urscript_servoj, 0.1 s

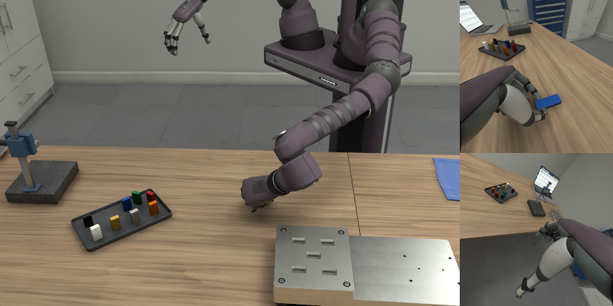R joints 15 4 14 121 134 -23 -151, 520 -194 286, 0 0 -100, 100 0 0, 114, tips 15 -24 137, 21 109 141, 4 109 141, -13 110 136, -28 111 118. L joints 46 85 73 49 -49 73 -42, 667 311 14, -35 -35 -87, -71 71 0, 7, tips 16 -24 139, 15 -57 140, 7 -35 69, -9 -34 60, -22 -33 54. Torso joints 530. Camera 1356 1116 849, -50 -68 -54, -78 62 -5
servoj([0.2551, 0.0704, 0.2360, 2.1055, 2.3462, -0.3954, -2.6296]) # right
rq_move(0) # right
set_thumb([0.015, -0.024, 0.137]) # right
set_index([0.021, 0.109, 0.141]) # right
set_middle([0.004, 0.109, 0.141]) # right
set_ring([-0.013, 0.110, 0.136]) # right
set_little([-0.028, 0.111, 0.118]) # right
servoj([0.8106, 1.4844, 1.2793, 0.8600, -0.8521, 1.2757, -0.7283]) # left
rq_move(239) # left
set_thumb([0.016, -0.024, 0.139]) # left
set_index([0.015, -0.057, 0.140]) # left
set_middle([0.007, -0.035, 0.069]) # left
set_ring([-0.009, -0.034, 0.060]) # left
set_little([-0.022, -0.033, 0.054]) # left
set_torso([0.530])

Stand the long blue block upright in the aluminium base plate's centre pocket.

servoj([0.8126, 1.4779, 1.2800, 0.8676, -0.8490, 1.2759, -0.7228]) # left
rq_move(255) # left
set_thumb([0.016, -0.032, 0.137]) # left
set_index([0.016, -0.049, 0.137]) # left
set_middle([0.007, -0.036, 0.067]) # left
set_ring([-0.009, -0.035, 0.058]) # left
set_little([-0.023, -0.034, 0.052]) # left
